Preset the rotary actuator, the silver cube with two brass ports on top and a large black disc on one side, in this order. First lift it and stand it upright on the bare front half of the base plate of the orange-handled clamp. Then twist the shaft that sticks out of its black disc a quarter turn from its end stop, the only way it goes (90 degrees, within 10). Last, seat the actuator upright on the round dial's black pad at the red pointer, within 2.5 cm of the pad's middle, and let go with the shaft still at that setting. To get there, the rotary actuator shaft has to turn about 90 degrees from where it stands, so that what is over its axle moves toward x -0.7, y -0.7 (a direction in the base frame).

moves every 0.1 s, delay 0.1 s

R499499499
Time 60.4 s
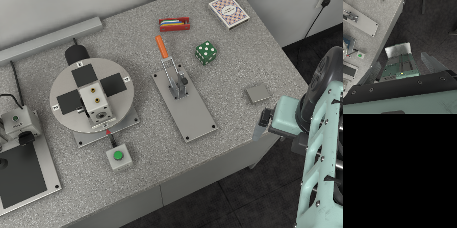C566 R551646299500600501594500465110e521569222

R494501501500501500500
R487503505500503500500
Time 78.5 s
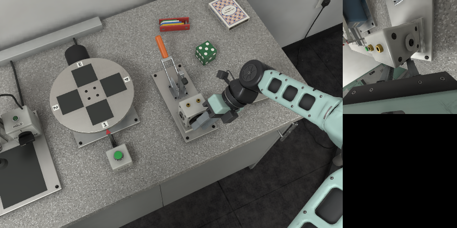C566 R517724338441577474570564532038e588637290

R501500500508500482535
R500500500508500481500e473465502
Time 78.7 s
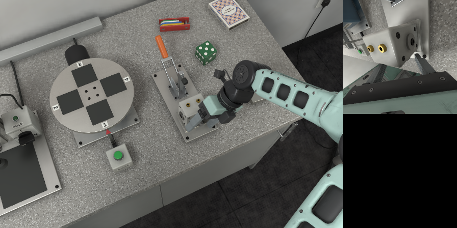C566 R517725338451584478577554535078e584630290

R500500500508500482500e470467503
R500500500509500482500e466467502
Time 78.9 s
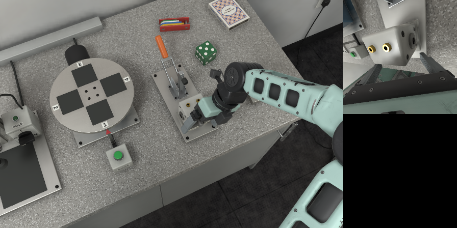C566 R517725339462591483583542538104e578623291

R500500503509500482500
R498500507508500482500
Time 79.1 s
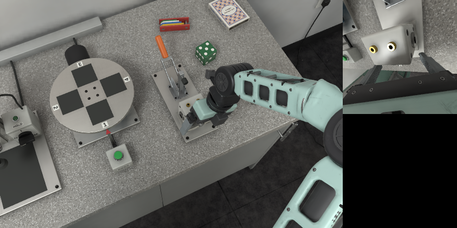C566 R518726339473596488587529540104e572617291

R495499516508500483500
R491499523507500484500
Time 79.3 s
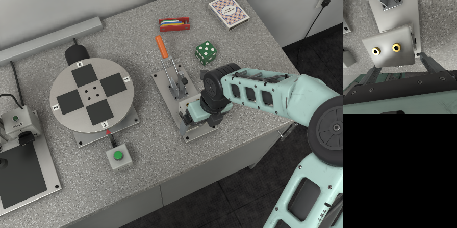C566 R518726340485599494590516541104e564611292

R490499524505500489500
R491499518
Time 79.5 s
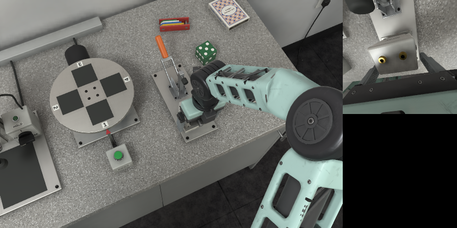C566 R516727345495600499591505542104e555609295

R496499510
hold
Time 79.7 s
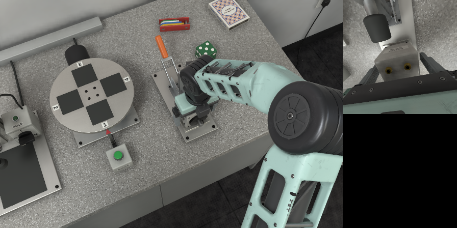C566 R515727349500600501591500541104e551610297

hold
hold
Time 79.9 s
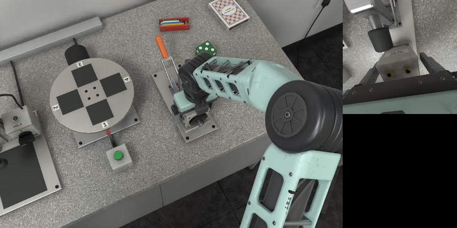C566 R514727350500600501591500542104e551610297

R499499499
R499499499500500500460
R499499499500500500460
R499499499500500500460
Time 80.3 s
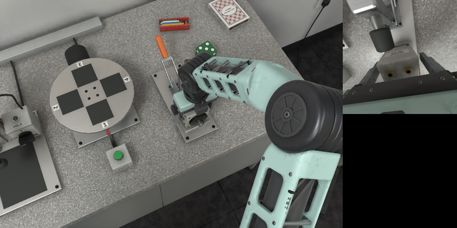C566 R514727350500600501591500542104e550610297

hold
R499499499500500500460
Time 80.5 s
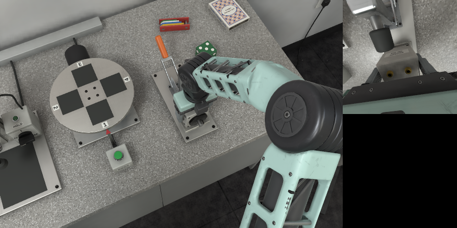C566 R514727350500600501591500542080e550610297

R499499499500500500490
R499499499500500500490
R499499499500500500490
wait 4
R499493499
R499485499
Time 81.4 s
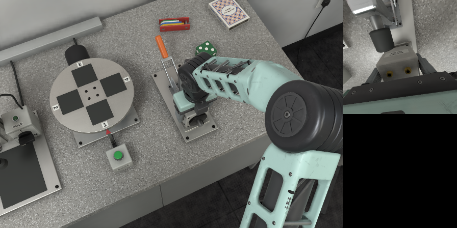C566 R514727350500600501591500542080e551610297

R496471498
R492459496
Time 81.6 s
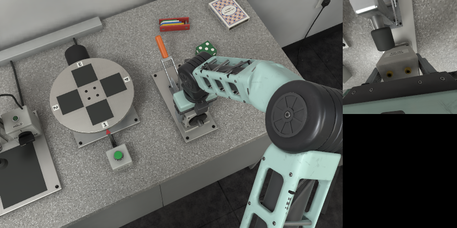C566 R514725350500600500591500542080e551609297

R484450493
R479450490e493475481
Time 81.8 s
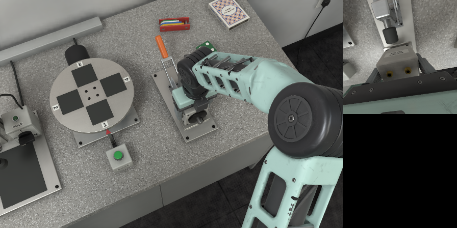C566 R513718349500600500591500542080e550605294

R475453489
R478460489
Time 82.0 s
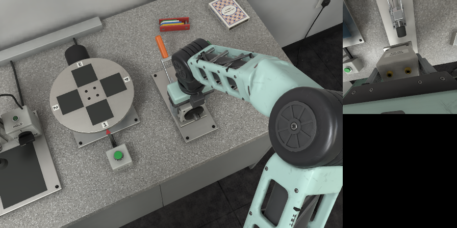C566 R509709347500600501591500542080e548600290

R482469491
R488478494
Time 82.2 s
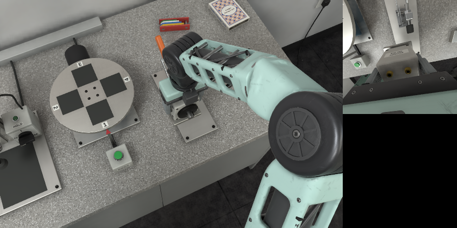C566 R504701345500600500591500542080e547596287

R493488497
hold
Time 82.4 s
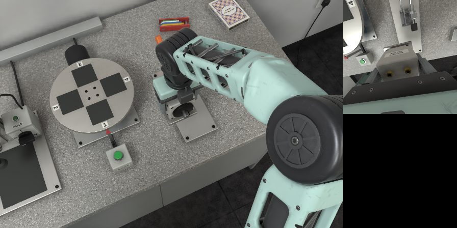C566 R502697344500600500591500542080e545594285

hold
hold
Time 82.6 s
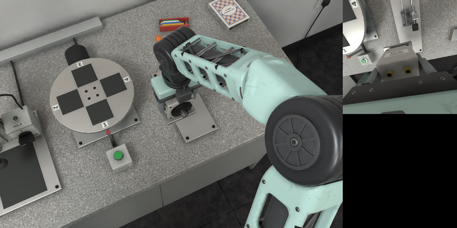C566 R501696344500600500591500542080e545594284

R491496498
R481496499
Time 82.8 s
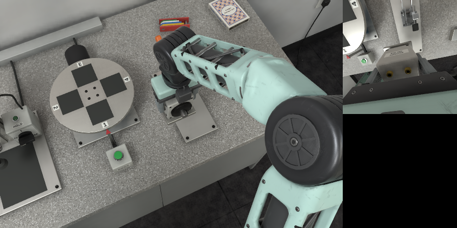C566 R501697344500600500591500542080e545594284

R464495499
R453496500
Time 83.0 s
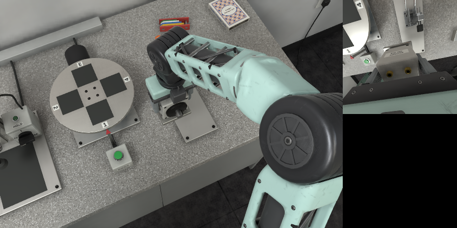C566 R497696344500600500591500542080e543594285

R443496500
R440496501e469513517
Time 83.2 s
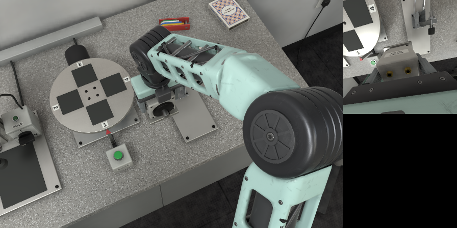C566 R487696344500600500591500542080e538595287

R439495501
R439496500
